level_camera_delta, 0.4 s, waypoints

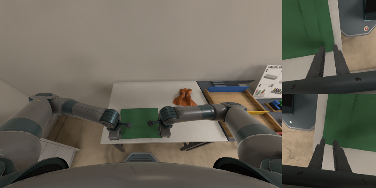R 129 671 187, 0 100 -2, -2 2 100, 22. L -142 673 175, 0 100 -2, 2 -2 -100, 22. Base. Head 0 52. Camera 717, 0 79 61, 100 0 0

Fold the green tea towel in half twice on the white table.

R498431538496500500500 L500430540495500500500 B500500500 E500500
